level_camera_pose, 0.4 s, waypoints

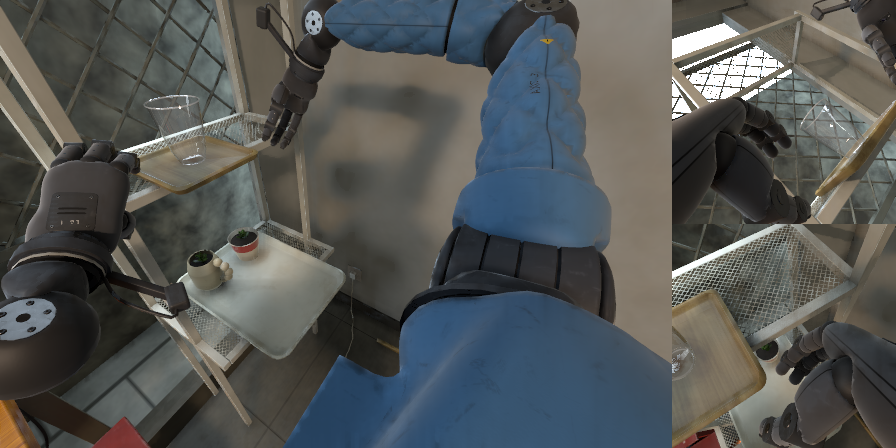R -139 201 552, -46 76 -46, -14 45 88, 48, tips 17 14 124, 26 79 125, 6 79 124, -15 79 121. L -287 195 309, -43 46 77, -3 85 -52, 56, tips 17 -10 124, 27 -82 125, 6 -83 125, -16 -83 121. Camera 1395, 0 62 78, 100 0 0
R465550388454576454486545588048t500500500i500500500m500500500r500500500 L428549327457546577497585448056t500500500i500500500m500500500r500500500

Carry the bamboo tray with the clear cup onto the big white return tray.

R464557393435559451510570571051t500497500i500502500m500502500r500502500 L432559334464522591469589467056t500499500r500501500
